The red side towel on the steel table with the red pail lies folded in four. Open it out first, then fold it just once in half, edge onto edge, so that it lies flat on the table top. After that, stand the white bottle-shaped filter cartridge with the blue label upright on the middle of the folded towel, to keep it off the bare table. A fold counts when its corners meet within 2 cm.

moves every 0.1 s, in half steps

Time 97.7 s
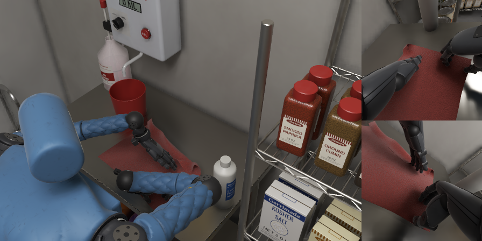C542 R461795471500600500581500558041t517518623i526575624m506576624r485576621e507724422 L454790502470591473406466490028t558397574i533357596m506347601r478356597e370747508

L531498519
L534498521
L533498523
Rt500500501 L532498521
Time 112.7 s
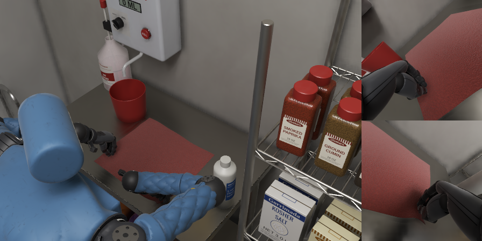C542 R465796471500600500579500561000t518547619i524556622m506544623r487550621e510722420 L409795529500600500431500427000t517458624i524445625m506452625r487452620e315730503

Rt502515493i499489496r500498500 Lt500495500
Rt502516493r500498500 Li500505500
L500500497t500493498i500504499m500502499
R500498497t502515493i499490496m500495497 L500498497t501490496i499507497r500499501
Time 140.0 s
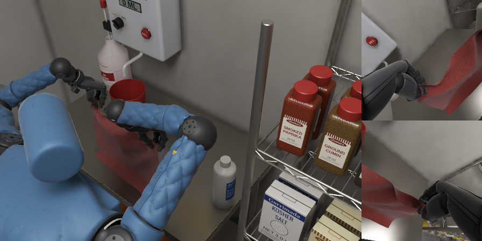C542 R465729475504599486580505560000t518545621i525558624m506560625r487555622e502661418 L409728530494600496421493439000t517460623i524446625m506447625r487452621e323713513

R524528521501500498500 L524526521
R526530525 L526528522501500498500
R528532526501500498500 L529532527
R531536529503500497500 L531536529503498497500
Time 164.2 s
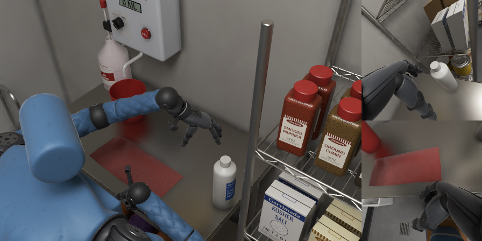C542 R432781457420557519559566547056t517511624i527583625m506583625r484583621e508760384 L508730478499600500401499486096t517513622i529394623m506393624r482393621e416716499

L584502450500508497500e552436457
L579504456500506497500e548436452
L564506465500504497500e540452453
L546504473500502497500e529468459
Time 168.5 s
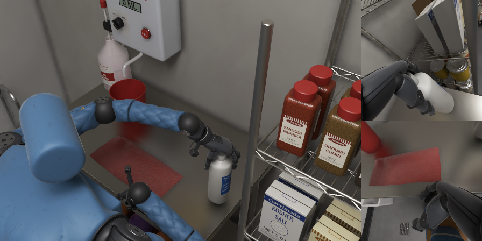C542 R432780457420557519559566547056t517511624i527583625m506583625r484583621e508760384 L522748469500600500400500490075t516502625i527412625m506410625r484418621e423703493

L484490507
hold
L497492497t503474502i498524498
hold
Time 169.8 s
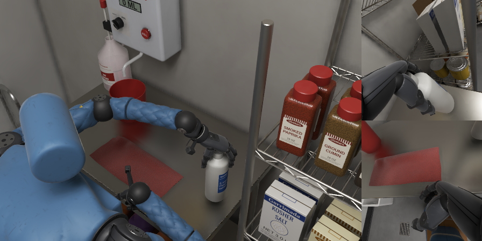C542 R432781457420557519559566547056t517511624i527583625m506583625r484583621e508760384 L520748470500600499400500490075t517502625i527412625m506411625r484418621e422703495

L466492516501496498500
L450492526500496500500e466494537
L440490531499496502500e456492544
L435488534500494500500e449496546
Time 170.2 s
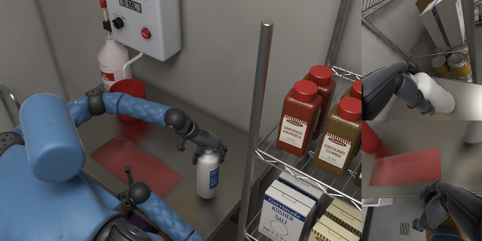C542 R432781457420557519559566547056t517511624i527583625m506583625r484583621e508760384 L510747475501600500401501487074t517502625i527412625m506411625r484418621e414702504

L430490533500494500500e444498545
L429490535499494502500e442496540
L429492535500494503500e439498538
L431490536502494501500e436498535
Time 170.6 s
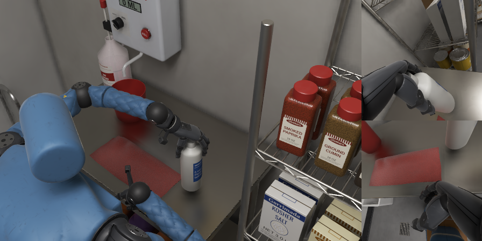C542 R432780457420557519559566547056t517511624i527583625m506583625r484583621e508760384 L495747483501600500402501483074t517502625i527412625m506411625r484418621e400702513

L431490536500494500500t500476502e437498531
L431490536499494502500e434496528
L429494535499494502500e435498524
L430492533500494500500e429498522
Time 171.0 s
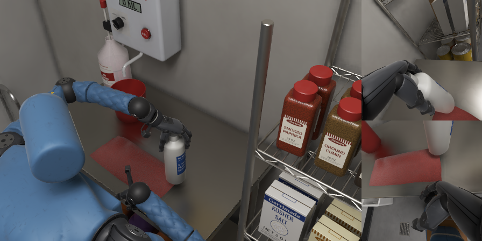C542 R432781457420557519559566547056t517511624i527583625m506583625r484583621e508760384 L482746490501600500402501479074t517502625i527412625m506411625r484418621e385702520

L430492533502494501500e431500517
L430494533500494503500e430500515
L433498533499494502500e427500512
L433496533500494500500e425498508
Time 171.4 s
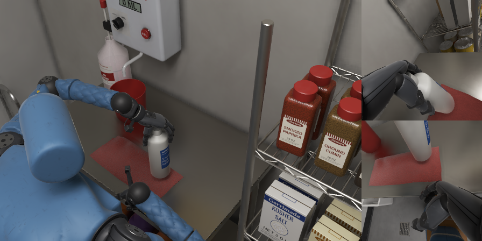C542 R432781457420557519559566547056t517511624i527583625m506583625r484583621e508760384 L465747499501600500404501473074t516502624i527412625m506411625r484418621e368702523

L432494531500494500500e424498504
L430496533500494503500e428500499
L432496531500494503500e431498495
L436494530500494500500e428498492
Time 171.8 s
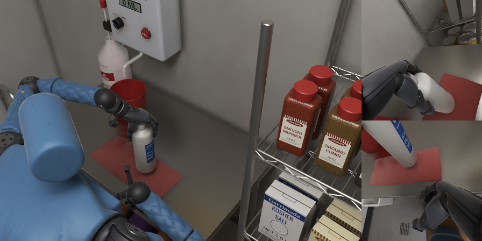C542 R431780457420557519559566547056t517511624i527583625m506583625r484583621e508760384 L450747507500600500405500469074t516502624i527412625m506411625r484418621e351702523

L440496528500494500500e437498488
L452498523500494500500t502476502m500515498e449498489
L466500516
L478508508500498503500
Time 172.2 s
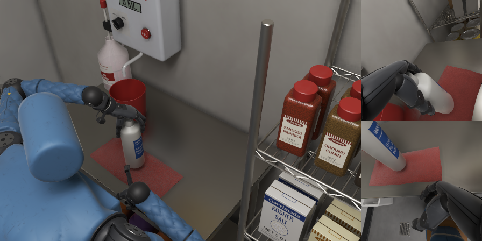C542 R431781457420557519559566547056t517511624i527583625m506583625r484583621e508760383 L439748513501600500406501465074t516503624i527412625m506411625r484418621e338702521

L489510504
L496512499
L500512497
L500512497
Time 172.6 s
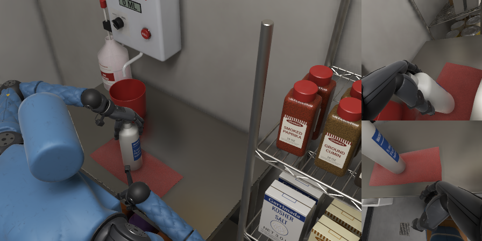C542 R432781457420557519559566547056t517511624i527583625m506583625r484583621e508760383 L437752514500600500406500465074t517502624i527412625m506411625r484418621e337704520

L500510497
L501504496
hold
Lt502477502m500514498
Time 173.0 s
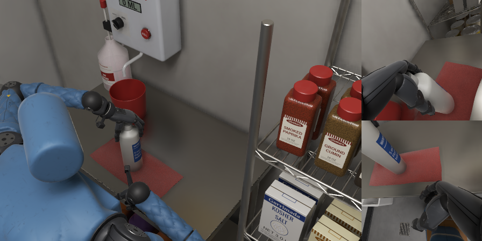C542 R431780457420557519559566547056t517511624i527583625m506583625r484583621e508760383 L437754514500600500406500465074t517503624i527412625m506411625r484419621e337705520

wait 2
L500498497
L500504497t501483502i499517499m500510499
Lt500494501i500506500m500503500
Lt500500501i500499500m500499500r500499500
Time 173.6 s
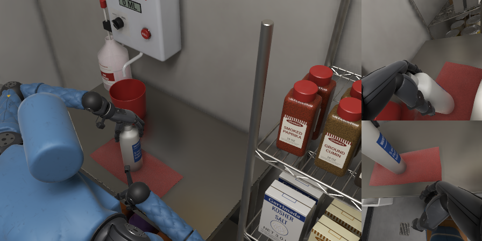C542 R431780457420557519559566547056t517511624i527583625m506583625r484583621e508760383 L437754513500600500406500465075t517504624i527413625m506411625r484419621e337705520

Lt500501500i500498500m500498500r500498500
L498502499500500500500i500498500m500498500r500497500
Lt500499500i500498500m500498500r500497500
Lt500503499i501493500m500493500r499493500
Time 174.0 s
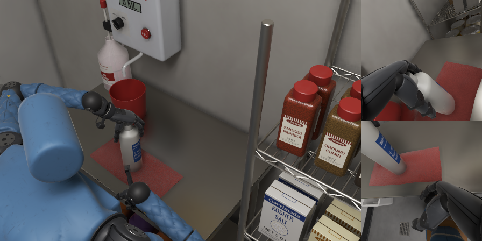C542 R432781457420557519559566547056t517511624i527583625m506583625r484583621e508760383 L437755514500600500406500465081t517507623i528410625m506409625r484416621e337705520

Lt500505498i502484498m500484499r498483500
Lt500506498r498478500
Lt500505499i501491499
Lt500504499m500497500
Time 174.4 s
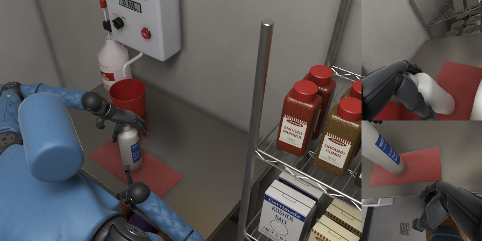C542 R432781457420557519559566547056t517511624i527583625m506583625r484583621e508760383 L437755514500600500406500465096t517514621i529394623m506394624r482395621e337705520

hold
Lt500499500
Lt500497501
hold
Lt500495502
hold
L500498497t500496502
L494496495t500496501
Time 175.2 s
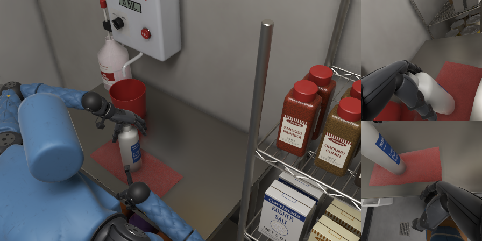C542 R431781457420557519559566547056t517511624i527583625m506583625r484583621e508760383 L437755514500600500406500465096t517514621i529394623m506393625r482393621e337705520

L491494492
L494496495
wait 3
Lt500499500
L501498496
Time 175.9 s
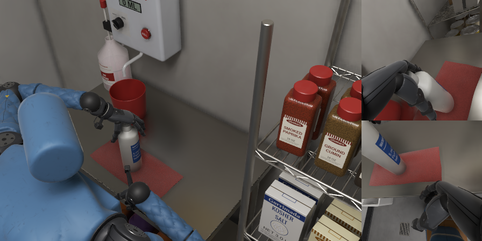C542 R431781457420557519559566547056t517511624i527583625m506583625r484583621e508760383 L436754513500600500406500465096t517512622i529394623m506393625r482393621e336705520

L502498494t500499500
Lt500499500
Lt500501500
Lt500503499
Lt500505498
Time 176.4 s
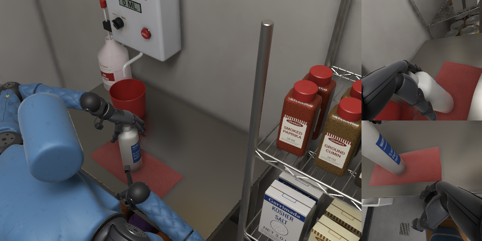C542 R431781457420557519559566547056t517511624i527583625m506583625r484583621e508760383 L436754513500600500406500465096t517514621i529394623m506393625r482393621e336705520

Lt500506498
Lt500505498
Lt500500501
Lt500495502
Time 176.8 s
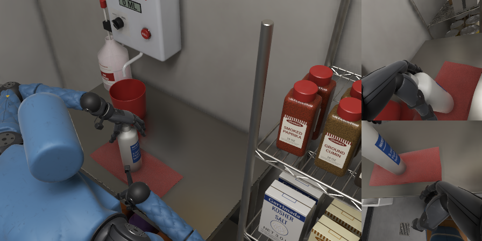C542 R432781457420557519559566547056t517511624i527583625m506583625r484583621e508760383 L436755513500600500406500465096t517519619i529394623m506393625r482393621e336705520

Lt500494503
L500492497
L500484497
L498480496
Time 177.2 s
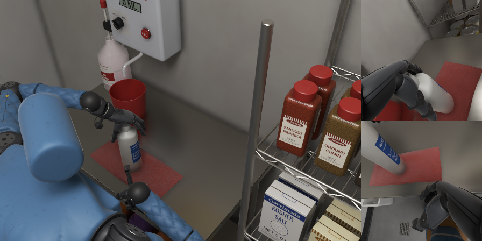C542 R431781457420557519559566547056t517511624i527583625m506583625r484583621e508760383 L436753513500600500406500465096t517513622i529394623m506393625r482393621e336705520

L497478497
L497482497
hold
hold
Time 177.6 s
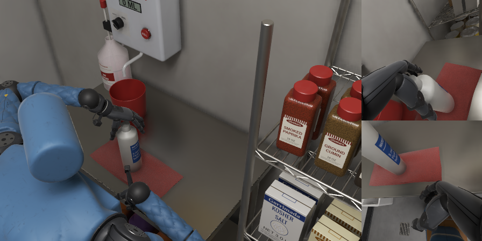C542 R431781457420557519559566547056t517511624i527583625m506583625r484583621e508760383 L436750513500600500406500465096t517513622i529394623m506393625r482393621e336704520

L500476497
L500452497
L500430497
L498416499e506464502
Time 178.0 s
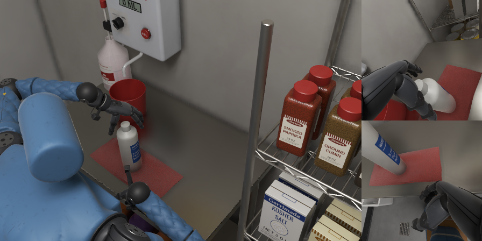C542 R431781457420557519559566547056t517511624i527583625m506583625r484583621e508760383 L435744513500600500406500465096t517513622i529394623m506393625r482393621e336700520

L485414508e493462496
L466426521
L445454537
L429482547
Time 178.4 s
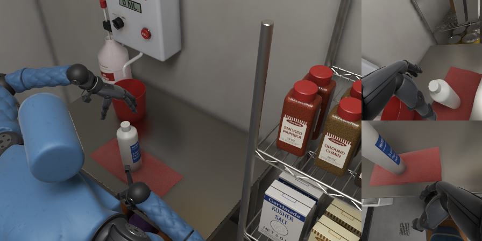C542 R432780457420557519559566547056t517511624i527583625m506583625r484583621e508760384 L430727516501600500406501465096t517513622i529394623m506393625r482393621e329695517

L424492553
L424492553
L423492551
L428492549
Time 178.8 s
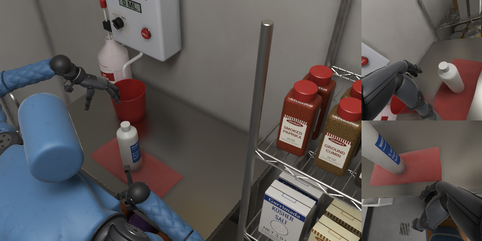C542 R431781457420557519559566547056t517511624i527583625m506583625r484583621e508760384 L411725530501600500406501465096t517513622i529394623m506393625r482393621e314697509

L438494542
L453494531
L474494515
L492496504
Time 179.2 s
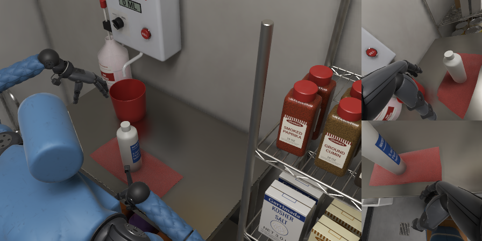C542 R431781457420557519559566547056t517511624i527583625m506583625r484583621e508760384 L401725538501600500406501465096t517513622i529394623m506393625r482393621e308697504

hold
hold
hold
hold
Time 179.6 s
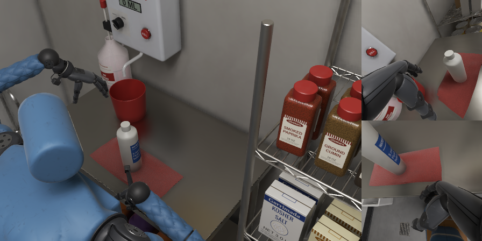C542 R431781457420557519559566547056t517511624i527583625m506583625r484583621e508760384 L400725538500600500406500465096t517513622i529394623m506393625r482393621e308697504

hold
hold
hold
hold
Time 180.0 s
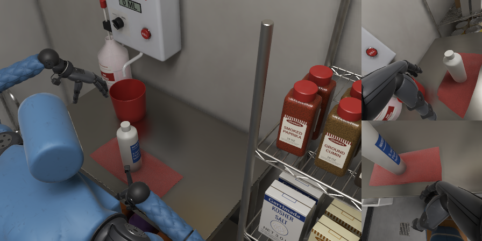C542 R431781457420557519559566547056t517511624i527583625m506583625r484583621e508760384 L400725538500600500406500465096t517513622i529394623m506393625r482393621e308697504

done
